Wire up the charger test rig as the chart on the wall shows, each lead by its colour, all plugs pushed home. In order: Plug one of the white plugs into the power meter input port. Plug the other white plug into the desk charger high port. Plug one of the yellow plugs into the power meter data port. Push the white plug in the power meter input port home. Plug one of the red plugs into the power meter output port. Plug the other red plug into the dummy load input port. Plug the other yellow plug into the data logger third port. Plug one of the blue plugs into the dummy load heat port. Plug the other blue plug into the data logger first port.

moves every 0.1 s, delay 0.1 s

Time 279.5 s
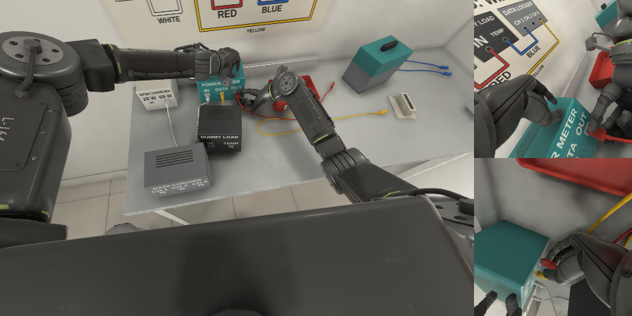C564 R501630376405503530503600499014t512525604i520552605m505552605r491534555l482533550e567608293 L498612386521592533450539423004t514472602i513447605m505463562r492466555l482467550e428551308 E493564

Rt500505500i500495500m500495500
Rt500506500i500499500m500500499 Lt502527503
Rt500505500m500501500 Lt502526503
Rt500501499i500498499m500499499
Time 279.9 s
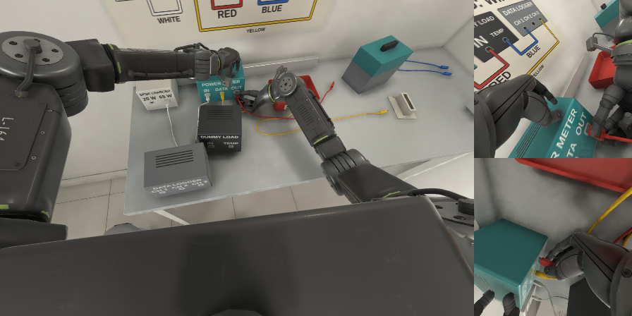C564 R501631375405503530503600499006t512531605i520550606m505550605r491534555l482533550e568608292 L498612386521592533450539423004t513472602i513447605m505463562r492466555l482467550e428551308 E493564

Rt502514494i498490497m500491497r500500499l500500499 Lt502525503
Rt504527486i497483493m499484493r500500497l501500498
Rt505535479i496479490m499481490
Rl501500498 Lt502524504
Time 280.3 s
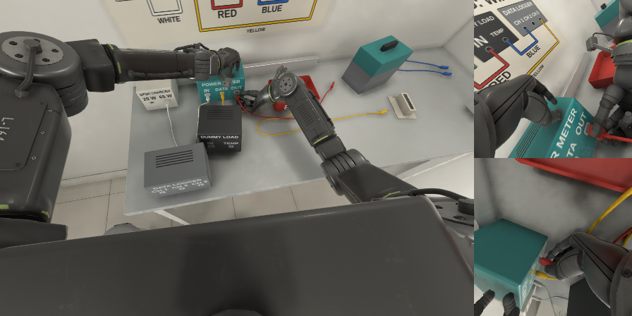C564 R501631375405503530503600498002t513533604i520548605m503547605r492534553l482533548e568608292 L498612386521592533450539423003t514471602i513447605m505463562r492466555l482467550e428551308 E493564

Rr500500498l501500498
Rr500500498
Rr500500498l500500498 Lt501524503
L502513501
Rr500500498l500500498
hold
Lt500524503
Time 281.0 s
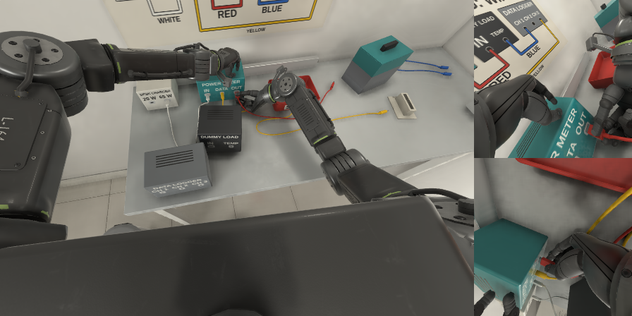C564 R501631376405503530503600499002t513533604i519548605m504547605r492534550l482533545e568608293 L498612386521592533450539423003t514471603i513447605m505463562r492466555l482467550e428551308 E493564

Rr500501498l500501499
hold
R500500501
R500500502
R499500504
R498500506
R498500508 Lt500524503
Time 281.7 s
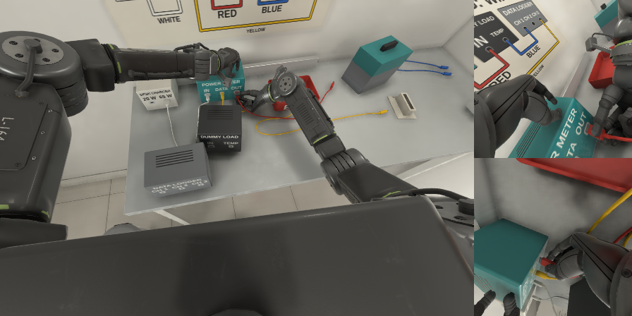C564 R501631376405504530503600498002t512533604i519548605m504547605r492534548l482534544e567608293 L498612387520592533450539423003t513471603i513447605m505463562r492466555l482467550e428551308 E493564

R498500510 Lt500524503
R498499511
R498499512
hold
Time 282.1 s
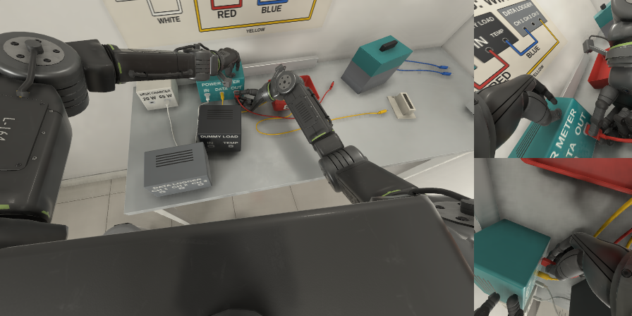C564 R500631378405504530503600498001t511533604i519548605m504547605r492534548l482534544e566607295 L498612387520592533450539423003t513471603i513447605m505463562r492466555l482467550e428551308 E493564

hold
R498498508 Lt501523503
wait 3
R498499506 Lt501523504
R499498504
